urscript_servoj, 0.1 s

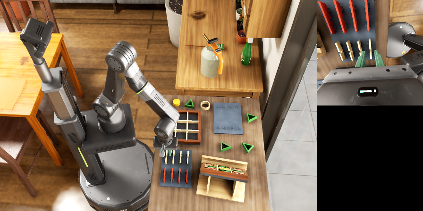R joints 40 28 106 0 46 66, 310 -294 878, 0 0 -100, -96 27 0, 26. Torso joints 405. Base. Camera 206 -1106 2343, 7 60 -79, 98 -18 -6
servoj([0.6989, 0.4873, 1.8542, 0.0040, 0.8029, 1.1472])
rq_move(195)
set_torso([0.405])
set_base([0.000, 0.000, 0.0000])

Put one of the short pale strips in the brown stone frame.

servoj([0.6983, 0.5016, 1.8637, 0.0037, 0.7791, 1.1470])
set_base([0.000, 0.000, -0.0002])
